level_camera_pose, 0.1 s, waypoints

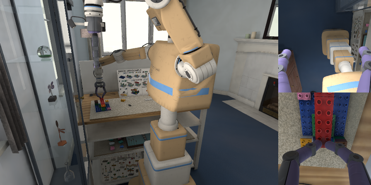R -348 537 1322, -1 100 -1, -95 -1 -31, 5, tips 0 -13 147, 0 8 144. L -159 95 590, -4 100 -1, -24 0 97, 126, tips 0 75 146, 0 -74 147. Base. Camera 641, 0 35 94, 100 1 0
R413634580499600499405499469005t500500500i500500500 L460524398496600499476500597126t500500500i500500500 B500500500

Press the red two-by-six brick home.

R414637580499600500405499470004t500504499i500502503
